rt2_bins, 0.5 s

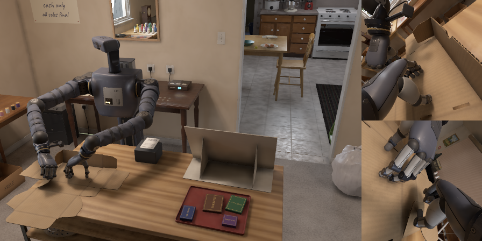R 739 -86 31, 43 -2 -90, 49 85 21, 7, tips 16 21 106, 21 42 64, 6 44 74, -10 41 65, -21 39 60. L 642 15 17, 2 0 -100, -3 100 0, 63, tips 15 -9 124, 21 -88 125, 4 -86 125, -12 -86 122, -28 -88 109. Base. Camera 1845 807 945, -88 -20 -43, -21 98 -3

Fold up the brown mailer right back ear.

0 129 132 120 121 132 125 238 128 128 128 128 128 128 128 128 128 128 128 128 128 128 128 128 128 128 128 128 128 128 128 129 128 128 129 128 129 128 128 128 128 128 128 128 128 128 128 128
